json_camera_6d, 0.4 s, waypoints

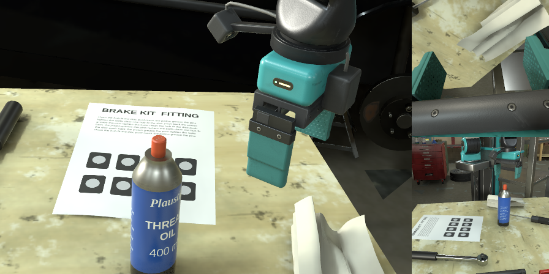R 84 8 621, -8 85 53, 52 -41 75, 94. Camera 524, 8 -85 -53
{"arm": {"position": [0.084, 0.008, 0.621], "rotation": [-0.849, -0.335, 0.410, 0.523, -0.414, 0.745], "gripper": 0.094}}

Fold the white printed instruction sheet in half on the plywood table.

{"arm": {"position": [0.010, -0.036, 0.764], "rotation": [-0.963, -0.201, 0.179, 0.257, -0.490, 0.833], "gripper": 0.094}}
